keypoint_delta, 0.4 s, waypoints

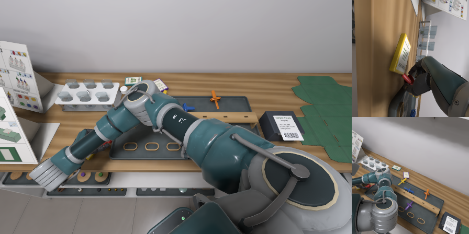R -294 575 285, 58 68 45, -62 0 79, 17, tips 15 24 125, 15 69 126, 6 44 74, -10 40 66, -21 39 59. Base. Head -34 54. Camera 1480, 0 82 58, 100 0 0

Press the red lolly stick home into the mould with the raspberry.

R500502500496499507505499495t500506500i500494500m500499500r500500500l501500499 B500500500
